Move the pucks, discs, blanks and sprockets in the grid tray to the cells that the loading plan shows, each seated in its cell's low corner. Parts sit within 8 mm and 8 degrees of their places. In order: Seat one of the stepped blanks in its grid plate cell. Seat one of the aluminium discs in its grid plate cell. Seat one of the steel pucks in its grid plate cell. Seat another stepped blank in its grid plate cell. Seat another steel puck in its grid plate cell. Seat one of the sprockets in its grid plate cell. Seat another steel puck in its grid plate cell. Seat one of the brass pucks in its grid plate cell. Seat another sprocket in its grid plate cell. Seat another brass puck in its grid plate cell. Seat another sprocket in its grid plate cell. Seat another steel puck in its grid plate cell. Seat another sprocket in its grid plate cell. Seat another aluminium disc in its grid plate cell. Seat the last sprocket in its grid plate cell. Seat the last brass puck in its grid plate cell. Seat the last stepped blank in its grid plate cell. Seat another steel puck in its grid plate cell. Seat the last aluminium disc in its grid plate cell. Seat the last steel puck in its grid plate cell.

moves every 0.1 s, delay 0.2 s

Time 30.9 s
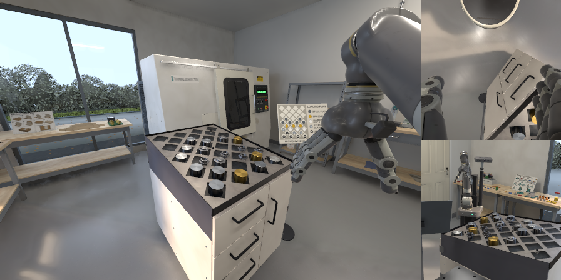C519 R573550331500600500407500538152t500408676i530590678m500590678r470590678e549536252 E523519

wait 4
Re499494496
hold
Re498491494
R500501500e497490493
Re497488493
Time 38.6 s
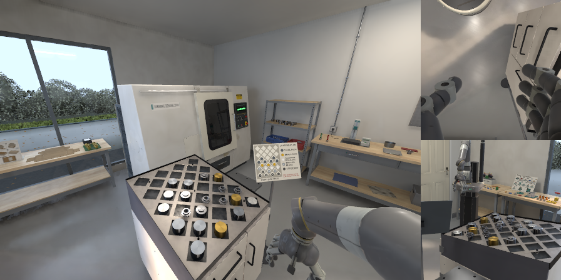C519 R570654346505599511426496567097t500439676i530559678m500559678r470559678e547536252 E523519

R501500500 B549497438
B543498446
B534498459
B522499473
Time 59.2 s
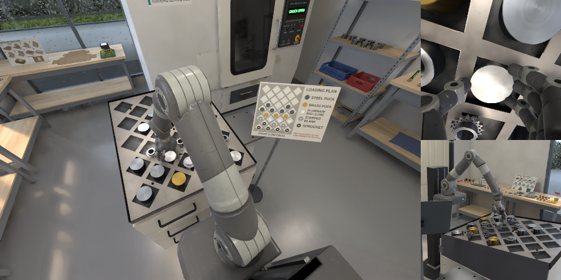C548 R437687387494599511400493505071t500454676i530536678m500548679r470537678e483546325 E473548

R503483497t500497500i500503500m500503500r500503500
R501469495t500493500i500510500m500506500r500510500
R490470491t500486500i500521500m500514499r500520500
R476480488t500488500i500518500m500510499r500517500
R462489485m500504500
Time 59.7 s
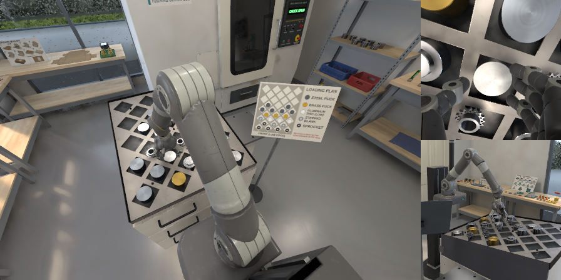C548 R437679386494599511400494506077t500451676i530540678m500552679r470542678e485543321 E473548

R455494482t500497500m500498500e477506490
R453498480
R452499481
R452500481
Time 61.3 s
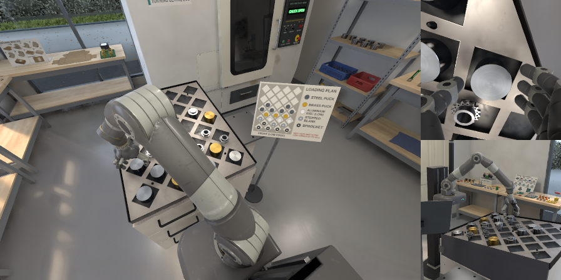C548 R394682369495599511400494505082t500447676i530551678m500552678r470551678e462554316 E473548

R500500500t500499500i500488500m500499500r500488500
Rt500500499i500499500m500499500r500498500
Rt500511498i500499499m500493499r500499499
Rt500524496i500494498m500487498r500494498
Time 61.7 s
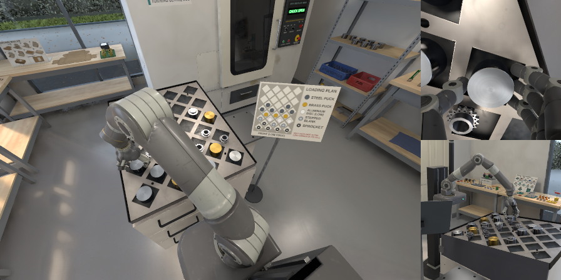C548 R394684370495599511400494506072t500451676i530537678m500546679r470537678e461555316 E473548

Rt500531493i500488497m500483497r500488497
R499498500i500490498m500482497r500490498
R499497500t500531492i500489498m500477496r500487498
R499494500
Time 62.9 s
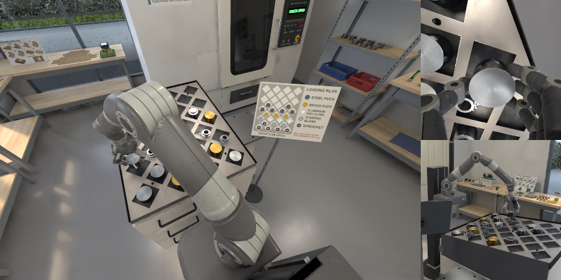C548 R392669373495599511400494505068t500455676i530535677m500547679r470537678e465551315 E473548

R481487541
R481488541
R481488540
R481488538
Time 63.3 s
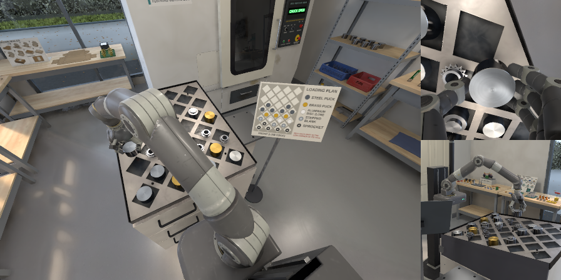C548 R386665387495599510400495506068t500455676i530535677m500547679r470537678e461559322 E473548

R485494532
R488501524
R493510514
R496516507
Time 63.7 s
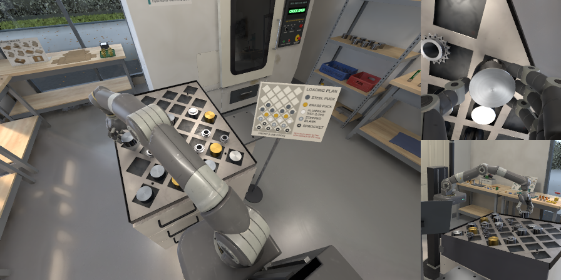C548 R378664403496599510400495506068t500456676i530535677m500547679r470537678e454577331 E473548

R499518502
R500515501
R501509499
R503504495
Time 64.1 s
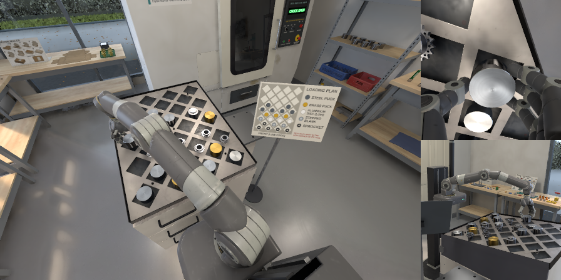C548 R376674407495599510400495506068t500456676i530535677m500547679r470537678e451588335 E473548

R503500494
R502498496
hold
R501497498
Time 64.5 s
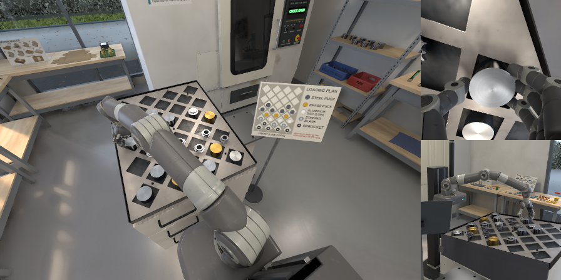C548 R376679407495599511400494505068t500456676i530535677m500547679r470537678e452586335 E473548

hold
hold
Rt500526494i500490498m500481497r500489498
R501501499t500511498i500496499m500492499r500495499
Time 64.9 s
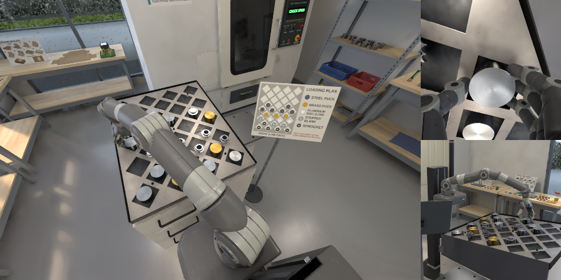C548 R376679406494599511400493506068t500456676i530535677m500547679r470537678e452585335 E473548

R501500499t500499500i500501500m500501500r500501500
R501497499t500498500i500502500m500502500r500502500
R502487498t500498500i500503500m500503500r500503500
R504477497t500497500i500504500m500504500r500504500
R513476503t500490500i500517500m500510500r500515500
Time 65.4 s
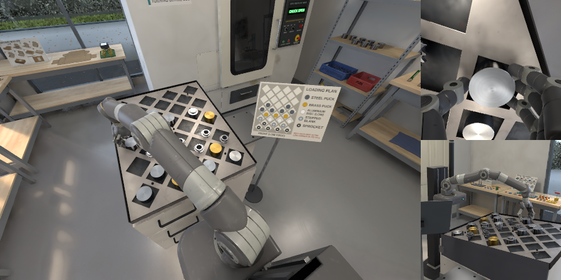C548 R376678406494599511400494505073t500453676i530537677m500549679r470539678e452584334 E473548

R524483512t500485500i500521500m500514499r500520500
R534490521t500488500i500517500m500509499r500516500
R540494524m500502499
R543497526m500498500
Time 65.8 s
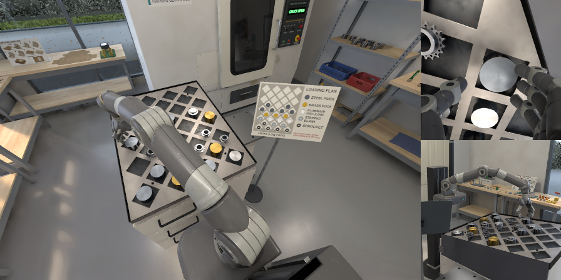C548 R383669410494599511400494505095t500442676i530554678m500560679r470555678e458576335 E473548

R543498527t500499500
R543499527
R541500525
R532504521
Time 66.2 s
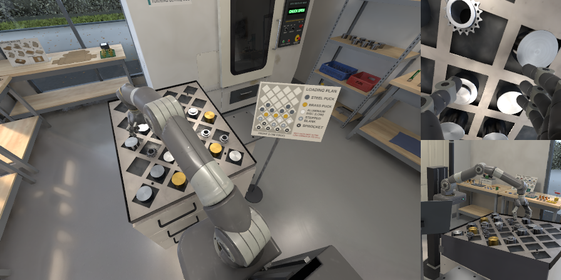C548 R402667421494599511400494505098t500439676i530559678m500560678r470559678e468572341 E473548

R521508515
R510507507
R503502502
hold
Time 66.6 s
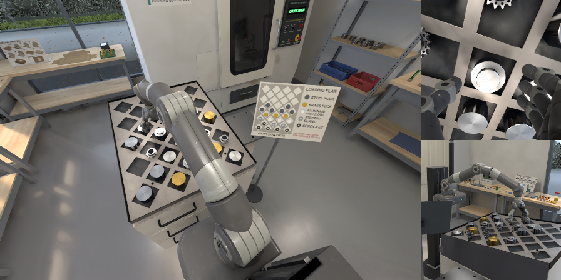C548 R414669429494599511400494505098t500438676i530559678m500560678r470559678e472572344 E473548

hold
R499515502t500504500i500495501m500496500r500496500
R498528504t500512500i500487501m500488500r500488500
R498526504r500488500
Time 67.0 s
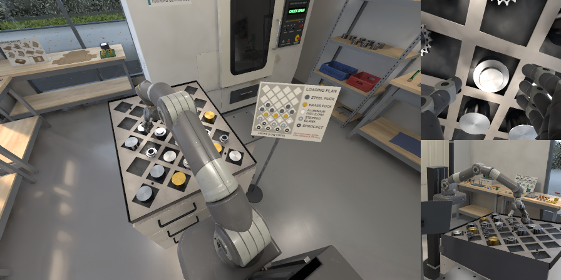C548 R415670430494599511400494505098t500438676i530559678m500560678r470560678e472572344 E473548

R498514502i500488500m500488500r500488500
R500505500t500507500i500488500m500488500r500488500
Rt500511500i500488500m500488500r500488500
Rt500507500i500489500m500501500r500488500
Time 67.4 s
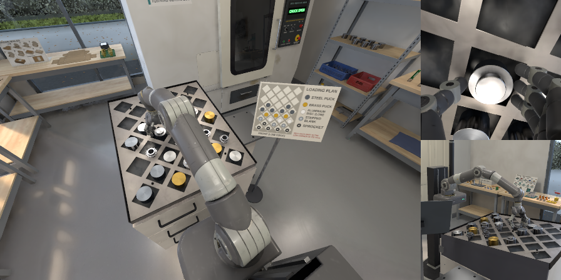C548 R414680431495599511400494506076t500449676i530546679m500548678r470547678e471578347 E473548

Rt500509499i500497499m500494499r500498499
Rt500520496i500495498m500487498r500495498
R499500500t500529493i500490497m500480497r500490497
R499498500
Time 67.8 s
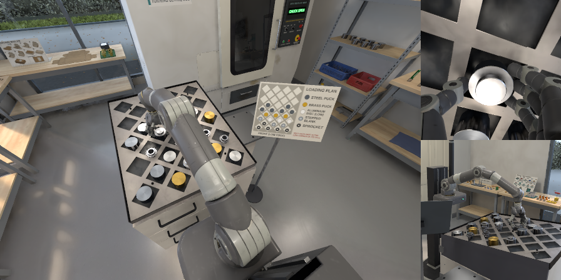C548 R414680431494599511400494505070t500453676i530536678m500546678r470537678e471578347 E473548

R499493500t500531492i500486497m500477496r500487497
R499486500
R499473500i500487497
R499461498m500477496
R498456486
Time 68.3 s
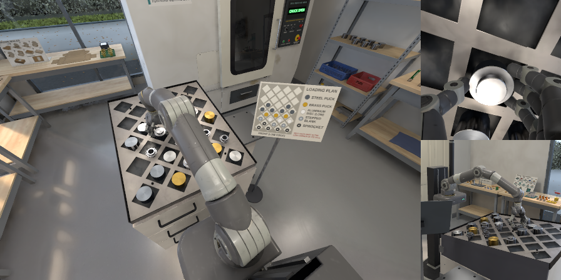C548 R414678430495599510400494505068t500454676i530534678m500546678r470535677e472576346 E473548

R495466472
R490480460
R488492454
R487498452
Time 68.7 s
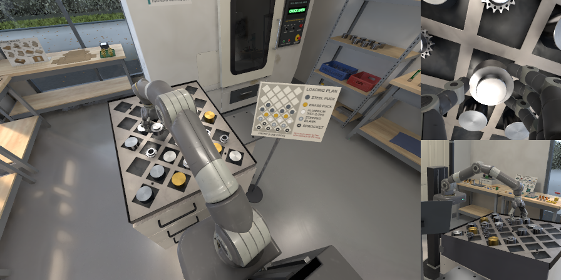C548 R412665423494599511400494505068t500454676i530534678m500546678r470535677e472564338 E473548

R487499452e494478473
R487498451
R488498452
R488499452
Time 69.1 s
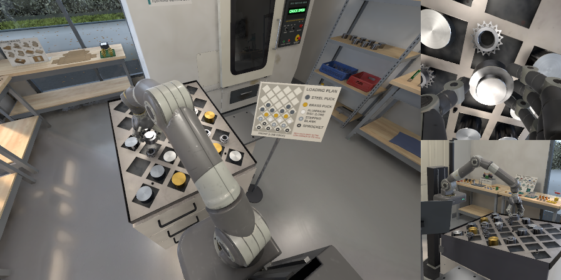C548 R407666404494599511400494506068t500454676i530534678m500546678r470535677e471557329 E473548

R488499452
R487499452
R487500454
R490505464
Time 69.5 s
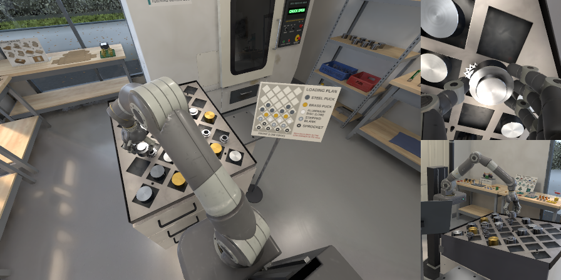C548 R401668383494599511400494506068t500454676i530534678m500546679r470535677e470550318 E473548

R493511476
R497517491
R499521499
R501520502
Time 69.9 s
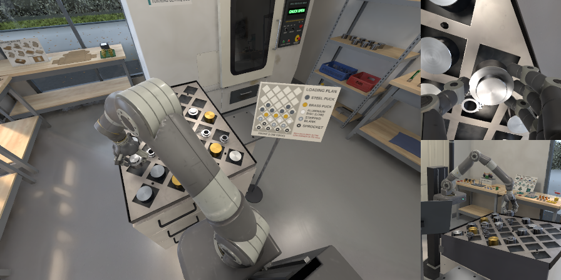C548 R396673367495599511400494505068t500454676i530534678m500546679r470535677e466549313 E473548

R501516501
R502510498
R503505495
R503502495
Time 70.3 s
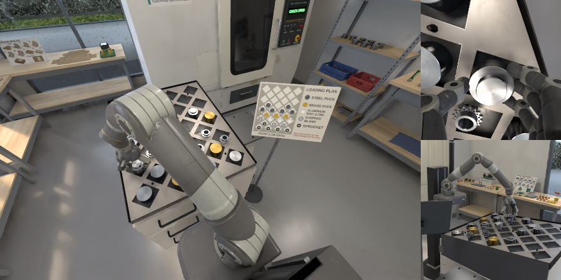C548 R396683368495599511400494505068t500454676i530534678m500546679r470535677e463553315 E473548

R502500497
hold
hold
R502500499t500523495i500491498m500482497r500491499
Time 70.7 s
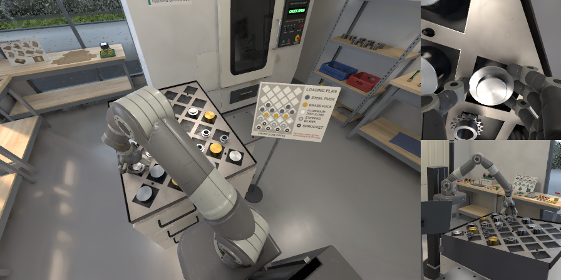C548 R396686366495599511400494505068t500454676i530534678m500546678r470535677e462553315 E473548

Rt500508499i500497500m500494500r500497500
R502499499t500499500i500501500m500501500r500501500
R502496498t500498500i500502500m500502500r500502500
R502484497t500497500i500503500m500503500r500503500
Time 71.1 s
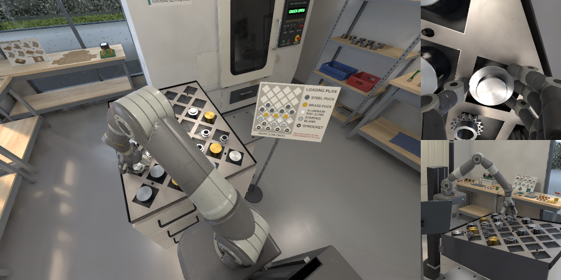C548 R396686366494599511400493505071t500453676i530535678m500547679r470536678e462553315 E473548

R504472494t500496500i500503500m500503500r500503500
R508474486t500488500i500518500m500511500r500516500
R512484477t500487500i500521500m500512499r500519500
R515494468t500491500m500507499
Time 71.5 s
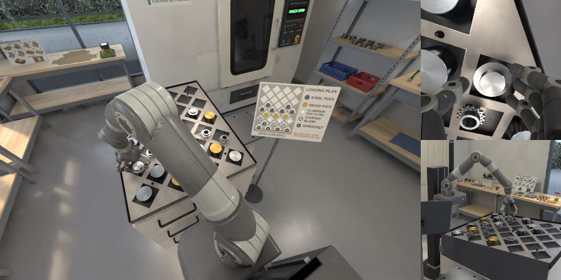C548 R398677363494599511400493505081t500448676i530542678m500553679r470543678e466548312 E473548

R519499461m500501500
R521503459m500499500
R520505459
R519505460
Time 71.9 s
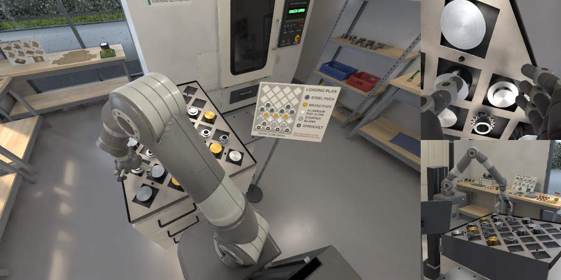C548 R406676347494599511400493505096t500440676i530558678m500559678r470558678e472540303 E473548

R519506462
R516509469
R510511479
R504507491
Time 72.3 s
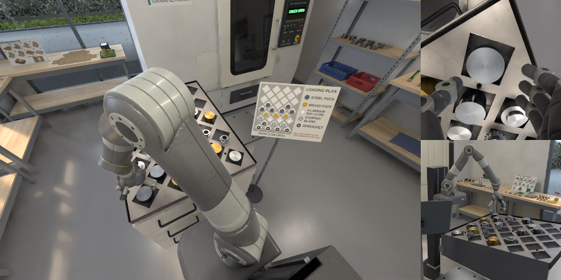C548 R414679331494599511400493505096t500440676i530559678m500559678r470558678e476536295 E473548

R501502498
R501500500
hold
R500502500t500505500i500496500m500496500r500495500
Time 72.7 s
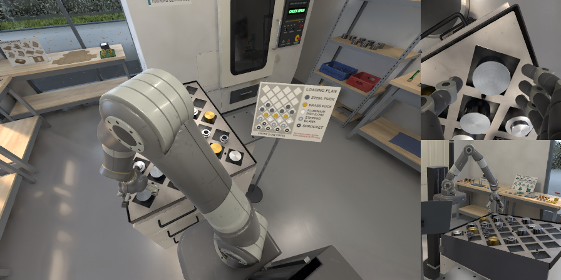C548 R415681328495599511400494505096t500440676i530559678m500559678r470558678e476536295 E473548

R498513502t500512500i500488500m500488500r500487500
R497523504
R498521503t500508500i500488500m500488500r500488500
R499512502t500511500i500488500m500488500r500488500
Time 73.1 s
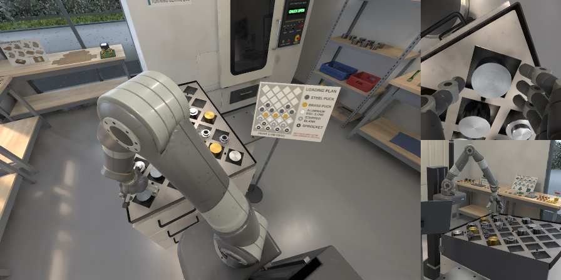C548 R414686329495599511400494505078t500448676i530549678m500550678r470548678e471538297 E473548

R500504500t500506500i500488500m500488500r500488500
R501502500t500500499i500493500m500499500r500495500
Rt500510498i500498499m500494498
Rt500522496i500495498m500488498r500495499
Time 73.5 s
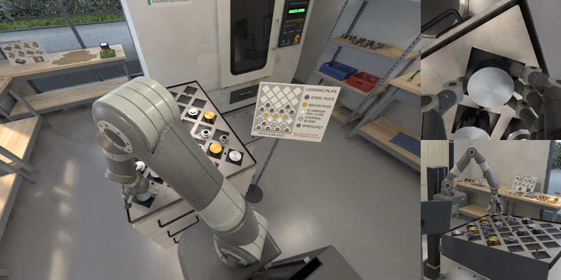C548 R414690330495599511400494505071t500451676i530537678m500545679r470536678e469540298 E473548

Rt500531493i500490497m500482497r500490497
R500498500t500528493m500481497r500489497
R499497500t500530493i500488498m500477497r500486497
R499496500m500477496
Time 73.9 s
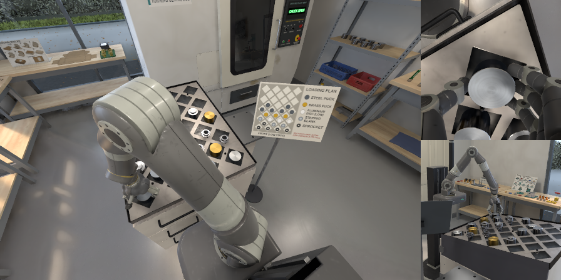C548 R415690330495599511400494505069t500455675i530535677m500546678r470536677e469540298 E473548

R499493500
R499487500
R500479500
R501470500t500531492m500479497
